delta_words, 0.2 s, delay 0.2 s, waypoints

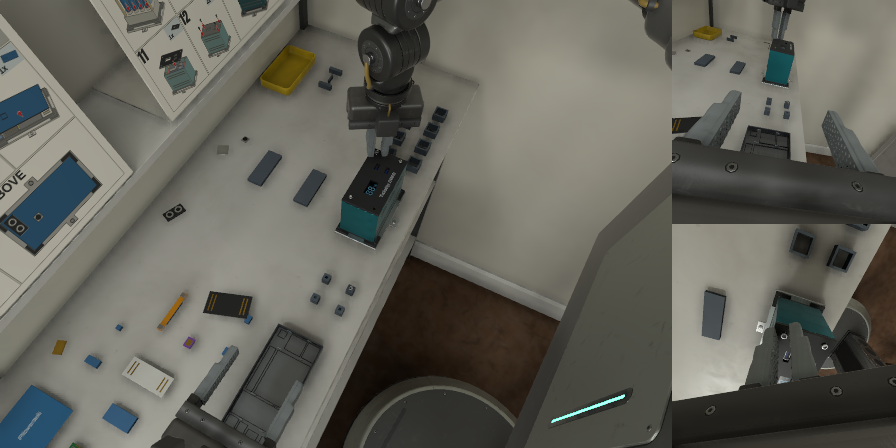R 85 620 521, 0 100 0, 100 0 8, 13. L -79 602 137, 45 14 88, 89 0 -46, 84. Base. Camera 1585, 2 86 51, 100 -2 0

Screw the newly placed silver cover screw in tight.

R near 1 ccw 29 L right 0 B500500501
